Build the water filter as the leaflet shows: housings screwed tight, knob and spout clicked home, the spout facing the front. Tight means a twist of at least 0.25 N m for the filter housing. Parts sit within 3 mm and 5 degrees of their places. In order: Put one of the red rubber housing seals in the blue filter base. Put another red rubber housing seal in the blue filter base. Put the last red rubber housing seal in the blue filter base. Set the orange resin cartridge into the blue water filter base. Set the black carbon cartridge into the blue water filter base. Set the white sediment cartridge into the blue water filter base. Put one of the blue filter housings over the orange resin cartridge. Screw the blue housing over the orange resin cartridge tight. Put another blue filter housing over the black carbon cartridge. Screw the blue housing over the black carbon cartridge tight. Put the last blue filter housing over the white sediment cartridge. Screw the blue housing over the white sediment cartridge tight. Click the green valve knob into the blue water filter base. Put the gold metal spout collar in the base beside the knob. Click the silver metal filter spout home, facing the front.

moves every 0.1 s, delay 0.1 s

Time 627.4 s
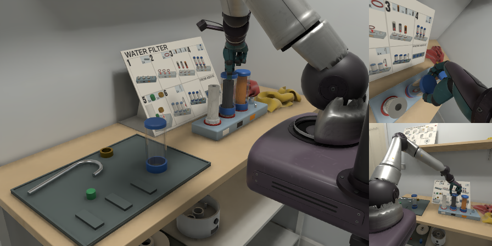C523 R539574529500600500517500599050t513514624i524579625m507579625r489542556l478542551e518479427

hold
R501499500t507537489i497482497
hold
hold
hold
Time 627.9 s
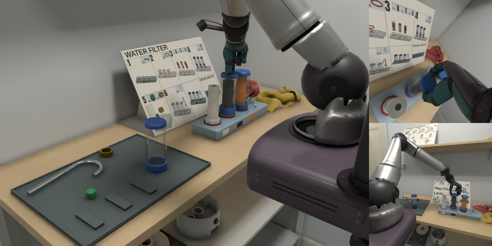C523 R539574529501600500517500599050t515514624i524579625m507579625r489542556l478542551e517479427

R501499500500500500500
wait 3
R500500500t503527494i498486498m500488497
R499502500501497501500t501508500i500496500m500496500
R499503500500485501500t500499500i500501500m500501500
R500503500500470501500t500497500i500504500m500503500
R500502500499458500500t501495500i500506500m500505500r500500501e588460527
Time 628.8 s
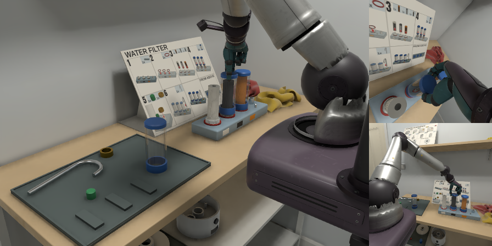C523 R539574529501600500513500599053t515512624i524580625m506580626r489542556l478542551e520477428

R501498500501452500500t500490500i500510500m500511500r500498503l500498504
R501494500502449500500t500494500i500505500m500507500r500498506l500499503e570482525
R500494500502445501500t500498500i500501500m500502500r500499504l501498504
R500495501501440501500l501498503
R500497501500436501500t500501500r500500502l501499503
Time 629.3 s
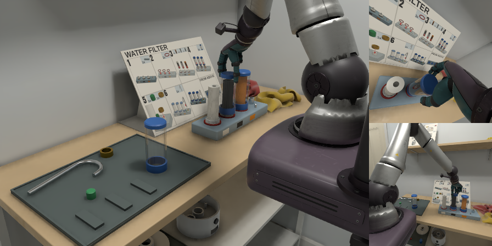C523 R539575529501600499455501589070t515504624i524589625m506589626r490540561l478540555e549467438

R501498500500434501500
R502499499500433501500r500500502l501500502
R502499498499433501500r500500502l500500502e512529545
R503500498499432501500r500500502
R502500498499433501500r500500502
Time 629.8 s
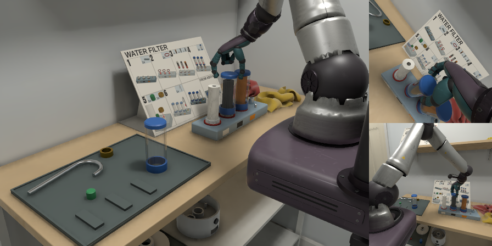C523 R538574529501600501403501523068t515505624i524588625m506588626r490540564l479539559e557473454

R503500498499447501500
R503500498499467501500
R502499498499484500500
hold
hold
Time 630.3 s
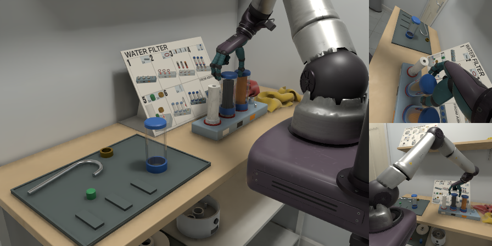C523 R539574529500600501408500461068t515505624i524588625m506588626r490540566l478539559e559482465

hold
R501500499500501500500t500503500i500498500m500498500
R501500499500502500500t500506500i500495500m500495500
Ri500495500m500495500
R500499499500502500500t500505500i500495500m500495500
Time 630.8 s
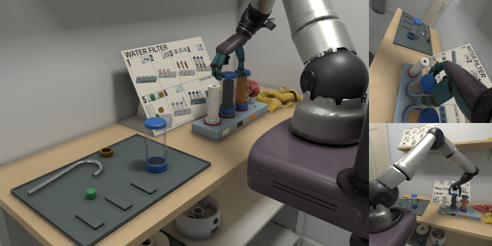C523 R539574529500600500409500460063t515508624i524586625m506586626r490540566l478539559e559483465

R500499499500502500500t500504500i500495500m500495500
R500499499500503500500t500504500i500495500m500495500
Rt500499500i500501500m500495500
R501499499500506500500t500507500i500497500m500497499
R501499499500521500500t502521497i499490499m500491497r500500497l501501498e497489488
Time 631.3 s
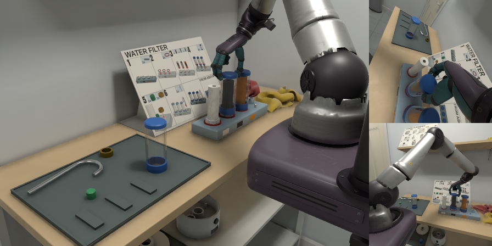C523 R539574529500600500407500462054t515512624i524581626m506580626r490540566l478539559e559482465

R501500499500540500500t503534492i499483497m500485495
R500499498500555500500t503535491i498482497m499483495r500500497l501501497
R500499498501562501500t504536490i498481497m499481495r500500497
R500499498501565501500t504536490l501500498
R500499498501566501500r500500497l500500498e487474456
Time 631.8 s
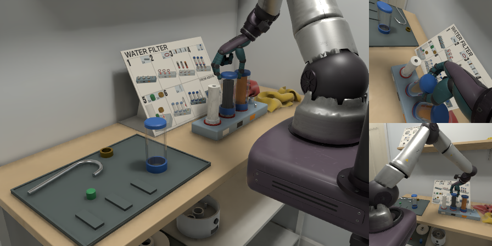C523 R539575529501600500401501510049t514514624i524579625m506578625r490541562l479540556e558475457

R500499498501566501500l500500498
R500499498501565500500m500483495r500501497l500500498
R500499498501562500500
R499499498501558500500t505537490r500501497l500501498
R499500499501554501500e441508470
